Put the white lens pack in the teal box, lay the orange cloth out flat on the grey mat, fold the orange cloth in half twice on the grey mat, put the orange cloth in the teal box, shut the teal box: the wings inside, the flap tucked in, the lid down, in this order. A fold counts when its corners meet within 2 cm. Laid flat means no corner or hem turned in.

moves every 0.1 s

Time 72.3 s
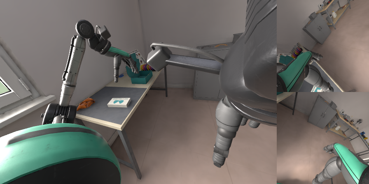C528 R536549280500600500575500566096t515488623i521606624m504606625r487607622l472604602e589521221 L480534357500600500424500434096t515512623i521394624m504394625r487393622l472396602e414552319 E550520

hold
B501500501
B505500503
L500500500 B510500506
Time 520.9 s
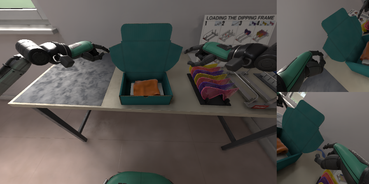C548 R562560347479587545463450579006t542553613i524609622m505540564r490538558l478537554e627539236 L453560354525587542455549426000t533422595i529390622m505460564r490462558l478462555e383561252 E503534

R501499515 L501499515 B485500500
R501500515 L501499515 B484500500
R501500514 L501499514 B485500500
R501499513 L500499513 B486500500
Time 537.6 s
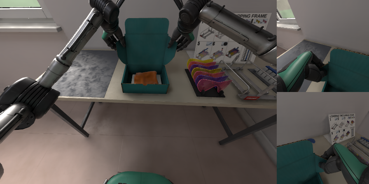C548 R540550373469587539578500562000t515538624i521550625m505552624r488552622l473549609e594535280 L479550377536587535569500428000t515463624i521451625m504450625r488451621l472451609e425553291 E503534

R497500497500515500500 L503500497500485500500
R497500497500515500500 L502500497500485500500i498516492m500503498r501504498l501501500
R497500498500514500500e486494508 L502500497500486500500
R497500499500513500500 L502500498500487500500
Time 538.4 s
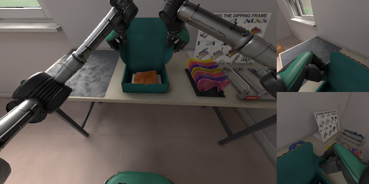C548 R538550372482587546594501534000t515538624i521549625m505552624r488552622l473549609e584532285 L480550375523587544588500453000t516463624i522451625m504450625r488451621l472451609e435550294 E503534

R500500500500501500500
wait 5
R501501501
hold
hold
Rt504521492i498488495m500498499r501494497 Lt502478491i497513494m500502499r500503499
Rt501507498i499496499m500499500r500498499 Lt501492498i499504499m500501500r500501500l500501500
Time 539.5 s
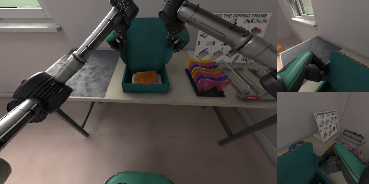C548 R539550372483587547594500535000t515537624i520550625m504552624r487551622l473549609e584532285 L480550375523587544589500453000t516463624i522451625m504450625r488451621l472451609e435550294 E503534

Rt500499500i501500500m500501500r500501500 Lt500501500i500499500m500499500r500499500l500499500
Ri501501500m500502500r500501500l500502500 Lt500501500i501499500m500499500r500499500l500498500
Rt501499500i501502501m500502500r500501500l500503500 Lt500501499i501497500m500498499r500498500l499498500
Rt501498500i500503500m500503500r500501499l500504500 L501500500t500501500i501496500m500497500r500498500l500498500
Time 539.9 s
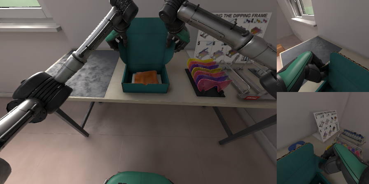C548 R539550372483587547594500534003t515535625i521552626m504554624r487555623l473551609e584532285 L480550375523587544589500454002t515466624i522451625m504448624r488448622l472448610e435550293 E503534

Rt501495500i500509501m500506500r500508500l500506500 Lt500504499i501490499m500492500r500495500l501494500
Rt500489500i500509499m500511501r501510499l500513500 Lt500511500i502481499m500487501r500485500l501484499
Rt500486500i500518500m500516501r502517498l500515500 Lt500515500i500479499m500487500r500480500l502478499
Rt500484500i500515500m500517501r502517497l499518501 Lt500517500i499481500m500486500r500480500l504474497
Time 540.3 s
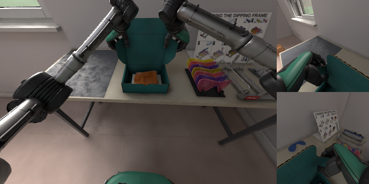C548 R539551372483587547594500534028t515523625i521565626m504567625r488570622l473566609e584532285 L480550375523587544589500454030t515478624i523432625m504435625r488432622l473429609e435550293 E503534

Rt500488500i500517500m500514500r502520497l499517500 Li498486501m500485500r500487500l503481497
Rt500494500r500509500l500513500 Lt500505500r500492500l501489499
Rr499501501 Ll499501501
Ll498502501
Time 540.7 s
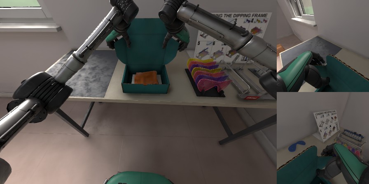C548 R539550372483587547594500534048t515515625i521578625m504578625r488581621l472581610e583532285 L480550375523587544589500454049t515486624i521421626m504422625r488421622l474417608e435550293 E503534

R500500500i500501500 Ll498503501
hold
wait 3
R500500499500499500500 L500500499500501500500
R500501497501498500500 L500502497
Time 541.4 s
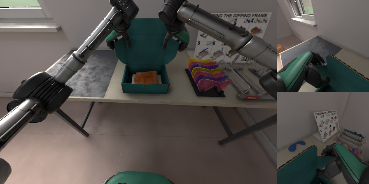C548 R539551372483587547594500535049t515515625i521579625m504578625r488580621l472581610e584532285 L480550375523587544588500453049t515485624i521421626m504422625r488421622l472418609e435551293 E503534

R501502496502497501500 L499502495501502500500e491502497
R501502495502496501500 L499502494502504499500
R501501493503494502500 L498502493503506498500
R501502492504492502500 L497502492504507497500
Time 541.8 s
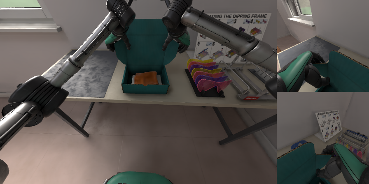C548 R539552370478585548591500541049t515515625i521579625m504578625r488580621l472581610e589535283 L480551373527585545586500448049t515485624i521421626m504422625r488421622l472418609e430553292 E503534

R502502491505490503500r500499501 L497501490505509496500
R503501489506489504500 L495501488506511496500
R504501488507489505500 L494500487506512495500
R504502488507489505500 L495500488506511494500
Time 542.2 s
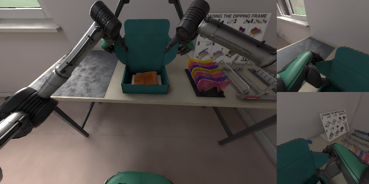C548 R539553366466579551584501554049t515515625i521579625m504578625r488579622l472581610e599539276 L478552368540579547577500436049t515485624i521421626m504422625r488420622l472418609e420560286 E503534

R504501489507490505500 L496501490506510495500
R503500491506492504500 L496501492505508495500
R502500493504494503500 L496500494504506496500
R501500495503496502500 L497500496502504497500
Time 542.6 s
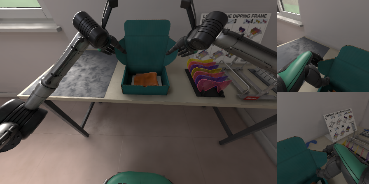C548 R540553362455572553576500565049t515515625i521579625m504579625r488579622l472581610e607541269 L477552365551572548568500427049t515485624i521421626m504422625r488420622l472418609e412564280 E503534

L499500498501502499500
R501500500500499501500
hold
hold
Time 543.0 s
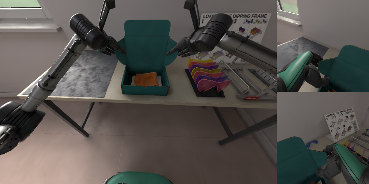C548 R541553361453570553575501566049t515515625i521579625m504579625r488579622l472581610e608542267 L477552364552571547567501425049t515485624i521421626m504421625r488420622l472418609e411565279 E503534

R501499498 L499500499
R503499497 L497500498
R505499497e505496496 L495500497
R506499496 L494500496
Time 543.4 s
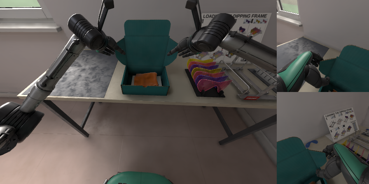C548 R542552360453570553575501566049t515515625i521579625m504579625r488579622l472581610e610541266 L475552364552571547567501426049t515485624i521421626m504421625r488420622l472418609e410565279 E503534

R507499495 L492499495
R508498494 L491498495e490497494
R507497493 L492499495
R504497493 L494500494
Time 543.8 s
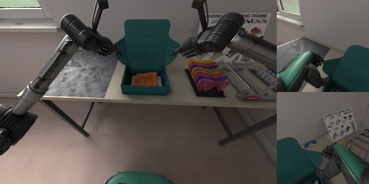C548 R545552358453570553575501566049t515515625i521579625m504579625r488579622l472581610e612540263 L472552362552571547567501426049t515485624i521421626m504421625r488420622l472418609e407565276 E503534

R503498493 L495501494
R502497494500499499500 L497501494500501501500
R501495494500495496500 L498500494502505505500
R500493493500491493500 L499500493504509509500
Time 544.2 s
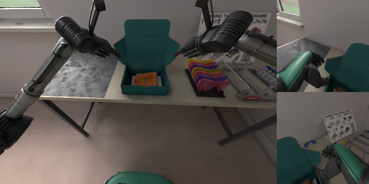C548 R546551355453572551573499569049t515515625i521579625m504579625r488579622l472581610e614540261 L470552359551572547564504424049t515485624i521421626m504421625r488420622l472418609e404565274 E503534

R499491492500490491500 L500500492505510511500
R499489493500489491500 L501500492505510511500
R499488494500489491500 L501500492505510511500
R499487494501489491500 L501501491505510511500
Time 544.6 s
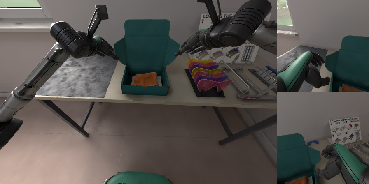C548 R545547352455578544560490579049t515515625i521579625m504579625r488579622l472581610e616537259 L471552356546577545550519416049t515485624i521421626m504421625r488420622l472418609e399563271 E503534

R499487494501489491500 L501501491505510511500
R499487495500490491500 L501501491505510511500
R497487497501489491500 L502502492506510511500
R495488498502488491500 L504503493508510511500
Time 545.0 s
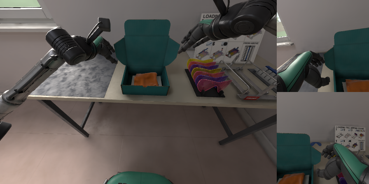C548 R545541350460583538544481588049t515515625i521579625m504579625r488579622l472581610e616535258 L471553352539580545532534412049t515485624i521421626m504421625r488420622l472418609e395562268 E503534

R493487499503488491500 L507502492510510510500
R490487498504488490500 L509502490510510510500
R488487497504488490500e497492504 L510503491510509510500
R487487498503488491500 L512503492510509510500
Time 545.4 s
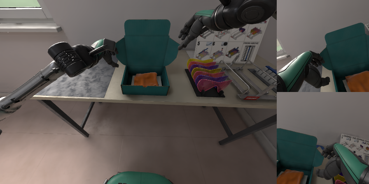C548 R541536349466587536524471593049t515515625i521579625m504579625r488579622l472581610e616532260 L474555349533579551513550415049t515485624i521421626m504421625r488420622l472418609e392561264 E503534

R488488499503489491500 L513503493510510510500
R489490500503489491500 L512503496510510509500
R489490500504489492500 L511503497509508507500e496499496
R488490500505490493500 L510503497509508504500
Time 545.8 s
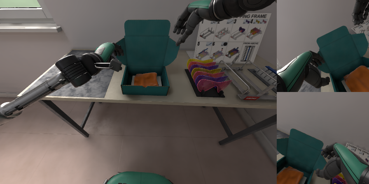C548 R536532349472590535503465594049t515515625i521579625m504579625r488579622l472581610e614530262 L480556347530575559493563422049t515485624i521421626m504421625r488420622l472418609e390562262 E503534

R489491500506491493500 L510502498509508502500
R488491501506491494500 L510503499509508502500
R487491502506491494500 L511503499509508502500
R487492503505491494500 L510503499508507502500
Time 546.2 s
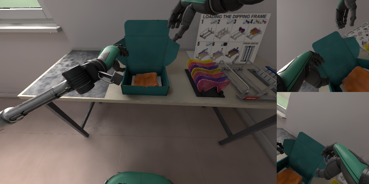C548 R531528350476589539486457589049t515515625i521579625m504579625r488579622l472581610e612529265 L484557346535568564482572433049t515485624i521421626m504421625r488421622l472418609e390563260 E503534

R488494503505492494500 L509502499508506502500
R490495502504493495500 L507502500507505502500
R492497502503495497500 L506502499505504501500
R494498501502497498500 L505501499503503501500
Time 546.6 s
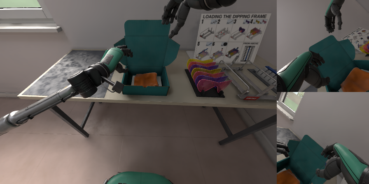C548 R526525351478588542474454585049t515515625i521579625m504579625r488579622l472581610e609528267 L488558346538563568475578443049t515485624i521421626m504421625r488421622l472418609e390565259 E503534

R496500501501498499500
R499499500 L501499499501501500500
hold
hold
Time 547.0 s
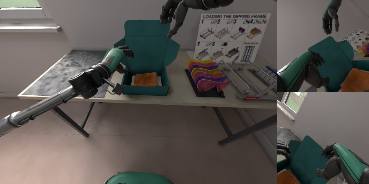C548 R526525351478588542472453584049t515515625i521579625m504579625r488579622l472581610e609528268 L489558346539562569473579444049t515485624i521421626m504421625r488421622l472418609e390566259 E503534

hold
R500500500
Lt504498501i500496500m500499501
Lt529483498i501481498m500487503r499496500
Lt550460486i503460490m500461500r499483500l497492499
Lt549440468i504446476m500441487r497460494l493478492
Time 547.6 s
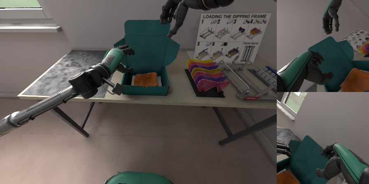C548 R526525351478588542472453584049t515515625i521579625m504579625r488579622l472581610e609528267 L489558346539562569473579444052t543471623i523402624m504406628r487415622l472417609e390566259 E503534

L500500500t521432456i504456475m501444477r496446482l490467483
Lt491445461m501469483r496459481l492472483
Lt484469478i501491491m501489491r498480487
Lt489489493i501499499m500500499
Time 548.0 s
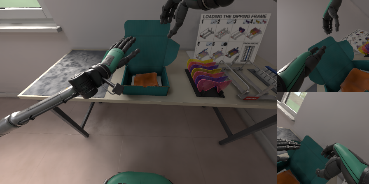C548 R526525351478588542472453584049t515515625i521579625m504579625r488579622l472581610e609528267 L489558346539562569473579444029t561400576i526358599m504353608r483362605l462382591e390566259 E503534

Lt497503505i501507507m500521512r500509506l499501500
Lt493512514i502515513m500576513r503550518l502524513
Lt484518517i502526519m501603476r506592493l511565507
Lt476519513i502521514m501580443r506587454l516577475
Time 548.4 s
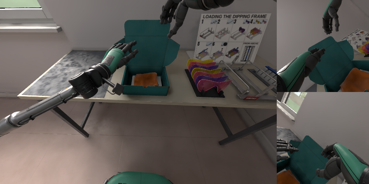C548 R526525351478588542472453584049t515515625i521579625m504579625r488579622l472581610e609528268 L489558346539562569473579444000t551408589i528373611m504427621r486413621l466409604e390566259 E503534

Lt481510505r504551442l512554454
Lt491507503i500508504l508518458
Lt498502500i499506503m500499493r501500488
Lt500503500m500500497r500499494l501499493
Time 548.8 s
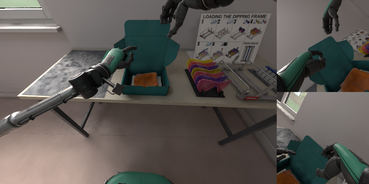C548 R526525351478588542472453584049t515515625i521579625m504579625r488579622l472581610e609528268 L489558346539562569473579444000t533420595i529388621m505460566r490464563l478463557e390566259 E503534

Rt504502500i500504500m500501500 Lt500502500i500502501r500499495
Rt530518498i501519498m500513502r500505500l500501500 Ll500500499
Rt550540485i503542490m499539500r498523499l498507498
Rt549560468i505554476m500559488r497545491l494520493 Lt499500500
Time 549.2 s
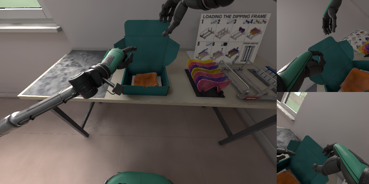C548 R526525351478588542472453584051t544530623i522598624m504594628r487586622l472583609e609528268 L489558346539562569473579444000t533422595i529390622m505460564r490463559l478463554e390566259 E503534

Rt520567456i504543475m500557477r496550484l490534482
Rt489556460m501535478r497538481l491531481
Rt486530478i501510491m500515487r498522484l495517487
Rt491510493i501502498m500503497r499509492l498505495
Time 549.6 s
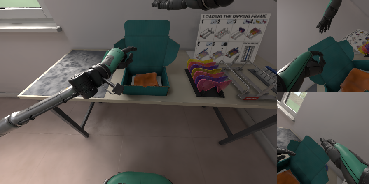C548 R526525351478588542472453584030t561601576i526642599m504650605r483639604l462618590e609528268 L489558346539562569473579444000t532422595i529390622m505460564r490463558l478463555e390566259 E503534

Rt497497506i501493507m500480514r500494504l499499501
Rt493488514i502482516m500422518r503446521l501481511
Rt484482517i502476518m501394481r506404496l510437509
Rt477481513i501475516m501416445r507409455l516421476
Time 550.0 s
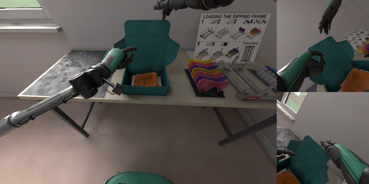C548 R526525351478588542472453584000t552592589i528627612m504576622r488588620l464594603e609528268 L489558346539562569473579444000t532422595i529390622m505460564r490463558l478463555e390566259 E503534

Rt481487506m501463447r502449441l514443453
Rr500488461l508480457
Rm500500493r501500489l503499483
Rm500501494r500501494l501501495
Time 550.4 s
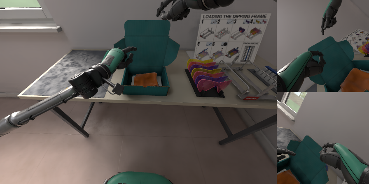C548 R526525351478588542472453584000t533579594i528610621m505539569r490537562l478537557e609528268 L489558346539562569473579444000t532422595i529390622m505460564r490463558l478463555e390566259 E503534

R499500502t500499501 L501499502
R499500507501499500500t500499500r500500498l500500498 L503499506
R498500512501498499500r500500499l500500499 L506500511501501500500
R497500515501498499500e494497506 L508500514
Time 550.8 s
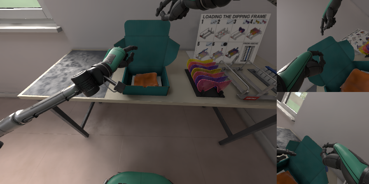C548 R525526354478588542471453583000t533578594i528610621m505540564r490537559l478537555e608529269 L490558349539561569473579445000t532422595i529390622m505460564r490463558l478463555e392566261 E503534

R496500517501497499500 L509500517502502500500
R496499517502496499500 L510500519502502500500
R496500516502497499500 L511500519502502500500
R496503514502497499500 L512499518502502500500
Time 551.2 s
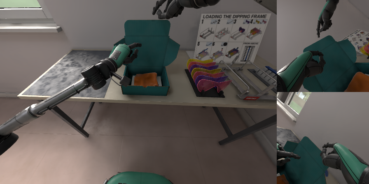C548 R523526361478588543466452581000t533578594i528610621m505540564r490537559l478537554e604528272 L494558357541560569471580448000t532422595i529390622m505460564r490463558l478463555e398568266 E503534

R496507512502497499500 L511499517502502500500e512499514
R497511511502498499500 L511499515
R497512508502499499500 L509499512501501500500
R499509503 L505498508
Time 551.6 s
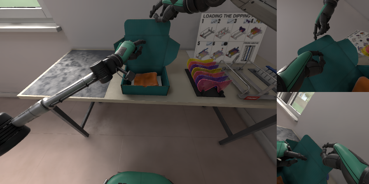C548 R522530366478587544462450578000t533578594i528610621m505540564r490537559l478537554e602530274 L499558364542558569470581450000t532422595i529390622m505460564r490463558l478463555e403568271 E503534

R500506499501499500500 L502499505501500500500
R500504496 L500499503
R500503495 L499500502
R500502494
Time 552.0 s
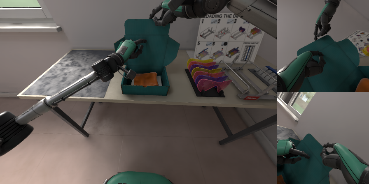C548 R522532365477586545462450577000t533578594i528611621m505540564r490537559l478537554e604531273 L500558365542558570470582451000t532422595i529391622m505460564r490463558l478463555e404568272 E503534

R500502493 L500500501
R500502492
R499502492i501497501 Li498499499
R499501492i501496501
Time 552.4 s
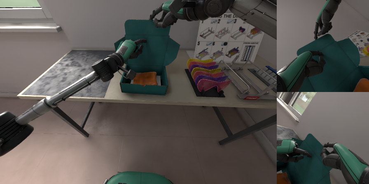C548 R522532362477586545462449577000t533578594i528613620m505540564r490537559l478537554e605532272 L500558366543557570470582451000t532422595i530391622m505460564r490463558l478463555e404568272 E503534

R499502491i501495502
R499503492i501494502e504497496 Li498499500
R499503493i501494502 Li498498500
R499503493i501493502
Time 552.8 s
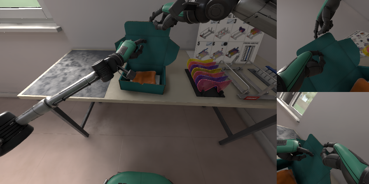C548 R521533359477586545462449577000t533578594i529612620m505540564r490537559l478537554e607531270 L500558365543557570470582451000t532422595i529392622m505460564r490463558l478463555e404568272 E503534

R499504493 Li498497499
R499505494i500494502
R499505494i500494502 Li498496499
R499505495
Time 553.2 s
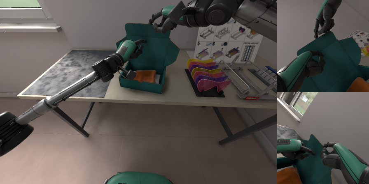C548 R521535356477586545462449577000t533578594i529611620m505540564r490537559l478537554e608532269 L500558365543558570470582451000t532422595i529392622m505460564r490463558l478463555e404568272 E503534

R500505496i500493503
R500505495i501493503 Li498495498
R500506495
R500507496i501491503
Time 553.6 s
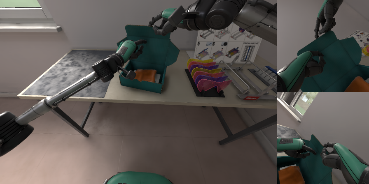C548 R521536354477586545462449577000t533578594i529612620m505540564r490537558l478537554e609533268 L500558365543558570470582451000t532422595i529392622m505460564r490463558l478463555e404568272 E503534

R500507497 Li498494497
R501508497i501490504
Ri501489504
R502507500
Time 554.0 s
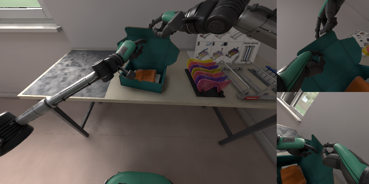C548 R521538353477586546462449577000t533578594i530613621m505540564r490537558l478537554e610534267 L500558366543558570470582451000t532422595i528391621m505460564r490463558l478463555e404568272 E503534

Ri500490504r501501501
Ri500489503
R500504500i499490503 Li499497499
Li500497499
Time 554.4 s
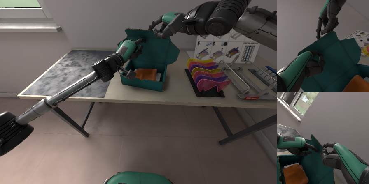C548 R521539353477586546462449577000t533578594i530610621m505540564r491538559l478537554e610534267 L500558366542558570470582451000t532422595i528390621m505460564r490463558l478463555e404568272 E503534

Ri499490503
R500503500499500499500r499500500
R499503499499501499500 L500500502501500499500
R498504498500502499500 L500501502502500498500
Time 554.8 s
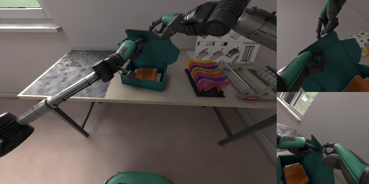C548 R521539353478586546463449578000t533578594i529608622m505540564r490538559l478537554e610534267 L500558366543556570470583452000t532422595i528390621m505460564r490463558l478463555e404569272 E503534

R498505497500503500500i499491502 L500501502503500498500i500496499
R497506495500504500500i499492502 L501501502504500498500
R497507495500505500500i499493502 L502502502505499497500
R496507495501505500500 L502503502505499496500
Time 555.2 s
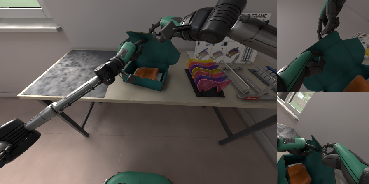C548 R520541351480585548469448579000t533578594i528607622m505540564r490538559l478537554e609535267 L500559366545550574473587457000t532422595i529391622m505460564r490463558l478463555e407574270 E503534

R496507494502506500500 L501502503505500496500
R495508495502506500500i501495502 L501501503505500496500
R495508496502505500500 L501501503505499497500
R495508496502505500500i501496501 L501501503504499497500i499495498
